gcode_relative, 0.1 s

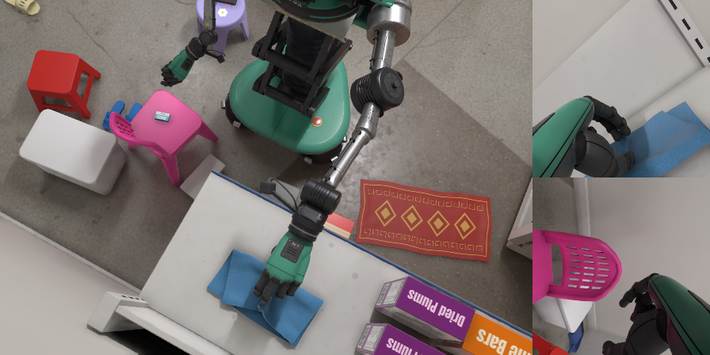R 309 -399 578, 20 -76 -61, 96 26 -1, 34, tips 15 13 125, 15 80 126, 7 43 74, -10 40 66, -21 39 60. L 844 281 1165, 56 0 -83, -83 0 -56, 21, tips 15 -29 124, 24 -65 126, 6 -65 125, -10 -40 66, -21 -39 60. Camera 909 293 2189, -25 -11 -96, -47 88 2

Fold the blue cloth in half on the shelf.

T1 G91 G1 X0.0 Y0.0 Z0.0 A0.0 B0.0 C0.0 S33.9
T2 G91 G1 X0.4 Y-0.3 Z-2.2 A0.0 B0.0 C0.0 S21.1
